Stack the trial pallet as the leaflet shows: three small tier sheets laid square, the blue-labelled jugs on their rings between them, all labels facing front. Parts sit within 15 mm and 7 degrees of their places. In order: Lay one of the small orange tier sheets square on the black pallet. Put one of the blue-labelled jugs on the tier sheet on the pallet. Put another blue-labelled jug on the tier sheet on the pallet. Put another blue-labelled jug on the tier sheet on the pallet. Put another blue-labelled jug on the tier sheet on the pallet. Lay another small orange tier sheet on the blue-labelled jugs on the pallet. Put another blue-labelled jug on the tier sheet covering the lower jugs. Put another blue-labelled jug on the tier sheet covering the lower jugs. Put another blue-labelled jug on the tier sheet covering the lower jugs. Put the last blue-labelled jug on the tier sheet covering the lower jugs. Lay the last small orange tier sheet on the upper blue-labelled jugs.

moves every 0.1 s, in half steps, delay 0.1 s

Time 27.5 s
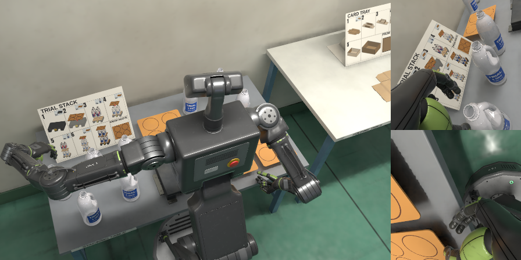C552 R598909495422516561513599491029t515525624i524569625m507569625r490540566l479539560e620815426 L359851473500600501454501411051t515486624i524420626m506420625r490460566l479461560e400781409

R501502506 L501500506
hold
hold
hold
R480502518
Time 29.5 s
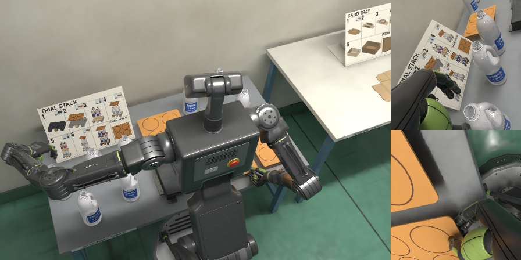C552 R587910505422515561512599491000t516542622i523556624m506556624r490540558l478540553e622818431 L359851474500600501454501411051t515486624i524420626m506420625r490460566l479461560e399782409

R502472501515500518500t501510496r500501499l500501499
R503458502517500522500i500495498l500501499
R502444504515500518500i500494498r500501499
R500442504509500512500t501511496r500501499l500501499
R500462504
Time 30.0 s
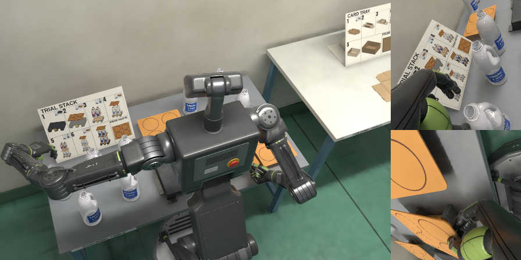C552 R587899506421495561496600503000t516542622i523556624m506555623r490541557l478541551e617819427 L359851474500600501455501411051t515486624i524420626m506420625r490460566l479461560e399782409

R501486503
R501498503502500501500r499501500
hold
hold
R501492503500492500500
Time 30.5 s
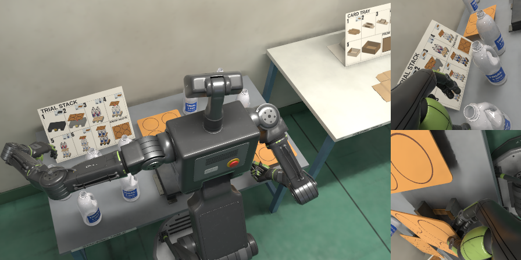C552 R587896506421493561495600504000t516542622i523556624m506555623r490543556l478542551e617817425 L359851474500600501454501411051t515486624i524420626m506420625r490460566l479461560e399782409

R497484505500484500500
R490478508500476500500
R484472511498470499500
R475466518498466499500
R466464521498466499500
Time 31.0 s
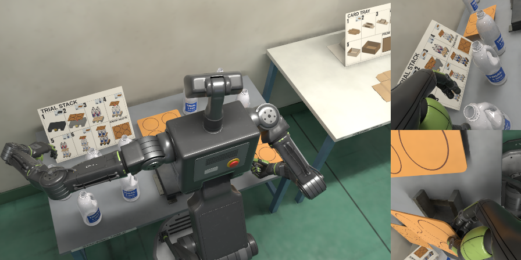C552 R584890507411494545495600503000t516542622i523556624m506555624r490543556l478542551e625814430 L359851474500600501454501411051t515486624i524420626m506420625r490460566l479461560e399782409

R456464525500464500500
R449464525500464500500
R447470529501464498500t500513495i498494498m500496499
R446476530499464497500
R446480530498464499500
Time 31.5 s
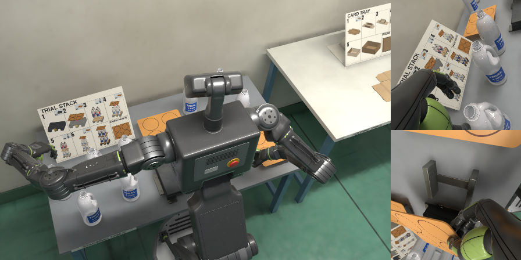C552 R570882512401495513495600501000t516542622i523556624m506555624r490543556l478542551e637812445 L359851474500600500454501411051t515486624i524420626m506420625r490460566l479461560e400782409

R444484529500464500500
R440492529501466498500
R438498528501466498500
R443504528501464498500
R445508527499464497500
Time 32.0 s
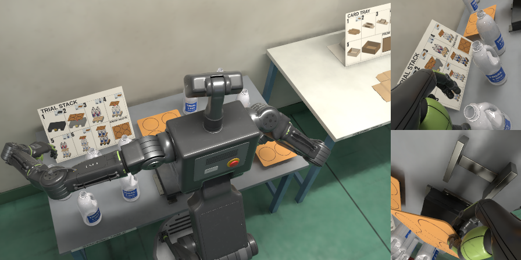C552 R554879518402497481497600500000t516542623i522556624m506555624r490543556l478542551e638818468 L359851474500600500454501411051t515486624i524420626m506420625r490460566l479461560e400782409

R444516529499464497500
R443522528501464498500
R445526527501464498500
R449530525501466498500
R453530523501466498500
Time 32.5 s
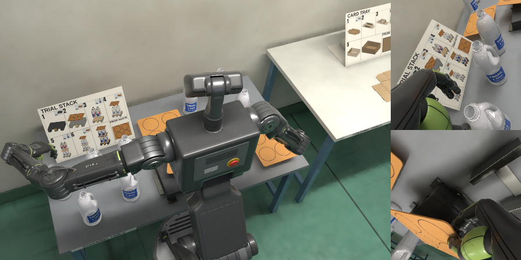C552 R540885525414498449499600499000t516542623i522556624m506555624r490543556l478542551e625829489 L359851474500600500454500411051t515486624i524420626m506420625r490460566l479461560e400782409

R456528518503466499500
R467522512503468499500
R479518508501472498500
R490512505501478498500
R496506502501484498500
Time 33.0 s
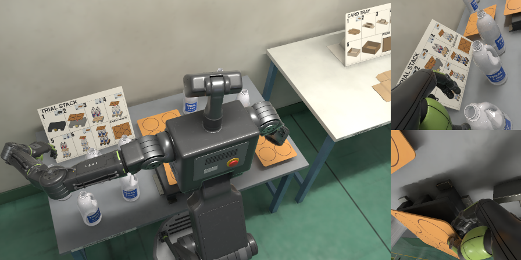C552 R531892528432500427500600500000t516542623i522556624m506555624r490543556l478542551e607835505 L359851474501600500455501411051t515486624i524420626m506420625r490460566l479461560e399782409

hold
hold
hold
hold
hold
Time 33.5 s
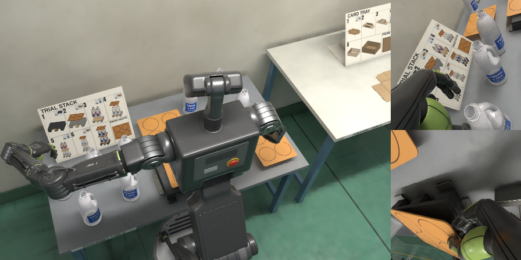C552 R531893528436500424501600500000t516542623i522556624m506555624r490543556l478542551e603835508 L359851474500600500454501411051t515486624i524420626m506420625r490460566l479461560e399782409

R502500497
hold
hold
hold
R503506499507500497500
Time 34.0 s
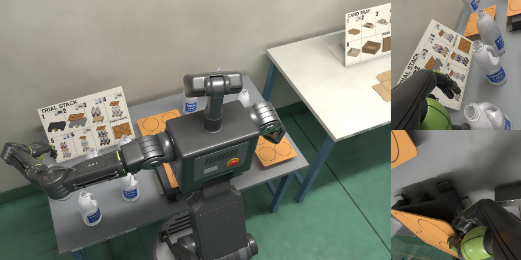C552 R531893527435500424501600500000t516542623i522556624m506555624r490543556l478542551e604835508 L359851474501600500455501411051t515486624i524420626m506420625r490460566l479461560e400782409

R503514499512498491500
R502518501515498488500
R500518500517500487500
R500518500517500487500i500492498m500494498
R500518500516500486500
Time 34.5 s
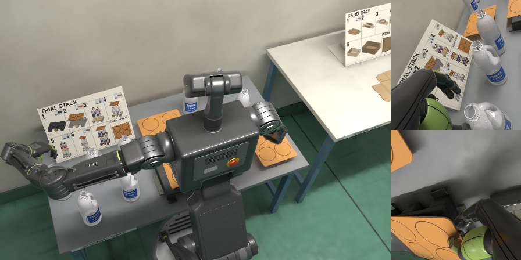C552 R531898527437516424510599512000t516543622i522556625m506556624r490543556l478542551e605835507 L359851474501600500454501411051t515486624i524420626m506420625r490460566l479461560e400782409

R500516500515500488500
R499516497516500489500
R499518497518500485500
R499520497518500485500
R500516500512500491500
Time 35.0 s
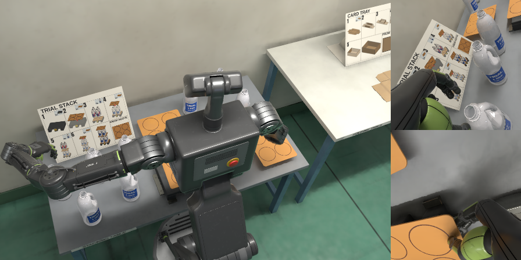C552 R530904528440535428522594527000t516543622i524556625m507556625r490543556l478542551e606835506 L359851474501600500454501411051t515486624i524420626m506420625r490460566l479461560e399782409

R501510498
R501504498t501512495i498492496m499493496
R502502497t501509496i498494497m499494497
R502504497t500503499i500498499m500498499
R504504498t500499500i501502501m500502501
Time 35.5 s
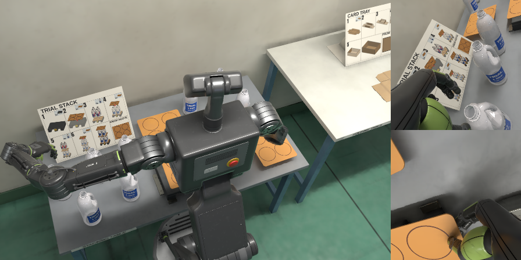C552 R530906528441539429524592530000t516542622i523555625m506555625r490543556l478542551e606835506 L359851474500600500454501411051t515486624i524420626m506420625r490460566l479461560e399782409

Rt500498500i501504501m500504500
Rt500496500i500506500m500506500
Rt500486501i500512500m500512500r500499502l501498503
Rt499483501r500498506l500499503
Ri500507500r500499505l501498506
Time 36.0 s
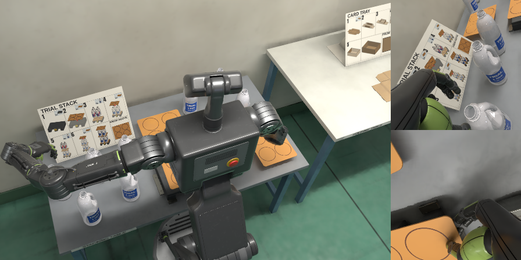C552 R531907527441539429525592530017t516532623i524564625m507565625r490542557l478541552e606835506 L359851474501600500454501411051t515486624i524420626m506420625r490460566l479461560e399782409

Rt499495501l500499503
R503496502t500501501r500500502l500500502
R510492511r500500502l501499503
R518486520
R525486525r500500502
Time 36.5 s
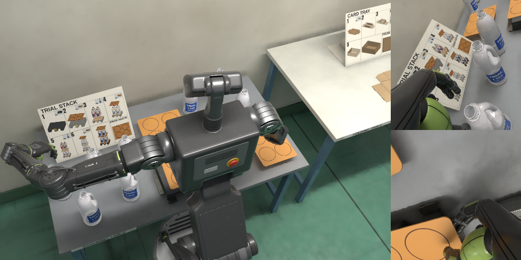C552 R532906529441539429524592530029t515525625i524569625m507569626r490541563l478539557e606835506 L359851474501600500454501411051t515486624i524420626m506420625r490460566l479461560e399782409

R526490526r500500502l500500502
R516488517l500500501
R504484505
R500486500r500499501
R500492500
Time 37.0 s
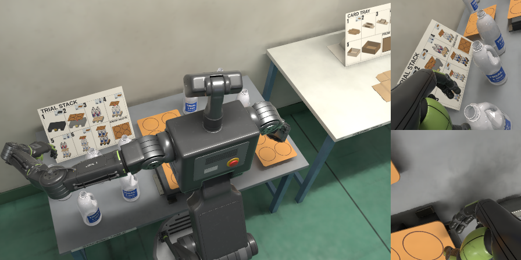C552 R535902533441539429524592530029t515525625i524569625m507569626r490541565l479539560e608833508 L359851474500600500454500411051t515486624i524420626m506420625r490460566l479461560e399782409

R491496495
R481500486
R478500482
R479500480
R484500481
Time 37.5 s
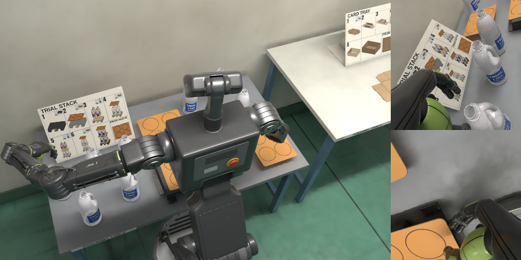C552 R531902531441539429525592530029t515525625i524569625m507569626r490540566l479539560e607834507 L359851474501600500454501411051t515486624i524420626m506420625r490460566l479461560e399782409

R486498484
R490498489
R495498492
R499498494
hold
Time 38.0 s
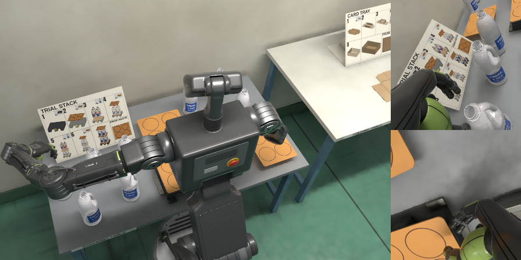C552 R528902527441539429524592530029t515525625i524569625m507569626r490540566l479539560e606835506 L359851474501600500454501411051t515486624i524420626m506420625r490460566l479461560e399782409

hold
hold
R514494504 L502526501
R524488510502500501500t500497500i500503501m500503500 L501554503499500502500t500495501i500505500m500504501
R526478526510496506500 L502556501
R519466542522490514500t500495500i500505500m500504500 L499536497t500490500i500510500m500510500
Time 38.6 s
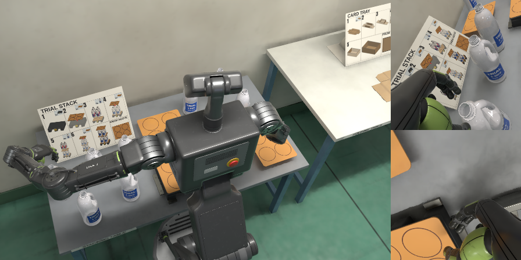C552 R531900529441539429524592531032t515524625i524570626m507571626r490540566l479539560e608834506 L358859474500600500454500411048t515484625i524422626m506422625r490460566l479461560e400787411

R513450562528486515500t500496500m500503500e526472523 L500520496t500497499i500502499m500502499
R509436574532484513500t500496500i500503500m500503500 L502510497t500492498i500505499m500504499r500500498l500500498
R504426578532482508500t500496500i500504500m500504500 L504504498t500491500i500510500m500509500r500500501l501500500
R499420577531484507500t500496500i500504500m500504500 Lt500491500m500511500r500500501l500500501
R498416579530484504500t500495500i500505500m500505500 Lt500495501m500508501r500500501l500500501
